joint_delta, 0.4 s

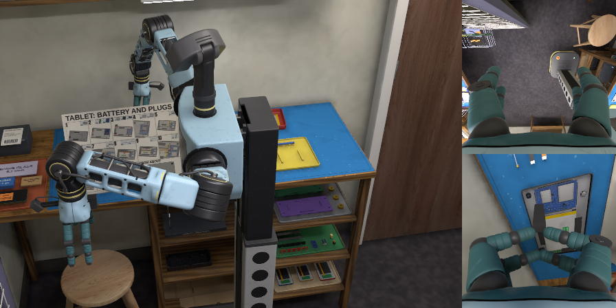R joints -27 128 -57 84 5 38 26, 236 -672 968, 5 -1 -100, 18 98 0, 9, tips 19 -12 109, 19 13 109, -19 6 107, -19 -5 107. L joints -1 120 20 96 123 -103 106, 387 409 1290, 0 0 -100, 0 -100 0, 112, tips 19 66 131, 19 -66 131, -19 -66 131, -19 66 131. Torso joints 789. Base. Camera 207 1409 2227, -13 -80 -59, -99 16 1

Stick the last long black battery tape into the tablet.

R453485573440468532493491t500506496i500491494m500494496r500506496 L501500500500500500500500 B500500500
